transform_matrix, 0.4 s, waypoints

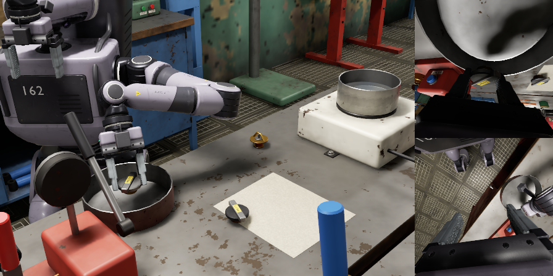R 335 66 325, 0 0 -100, 0 100 0, 94. L 458 283 99, 51 20 -84, -39 92 -1, 54. Camera 1384 554 713, -88 -8 -47, -7 100 -4
right matrix: -1.000 0.000 0.000 0.335 0.000 1.000 0.001 0.066 0.000 0.001 -1.000 0.325; gripper: 0.094
left matrix: -0.770 -0.389 0.506 0.458 -0.333 0.921 0.200 0.283 -0.544 -0.014 -0.839 0.099; gripper: 0.054

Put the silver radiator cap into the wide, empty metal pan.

right matrix: -1.000 0.000 -0.001 0.335 0.000 1.000 0.002 0.066 0.001 0.002 -1.000 0.325
left matrix: -0.771 -0.387 0.506 0.458 -0.335 0.922 0.196 0.281 -0.542 -0.018 -0.840 0.093; gripper: 0.044
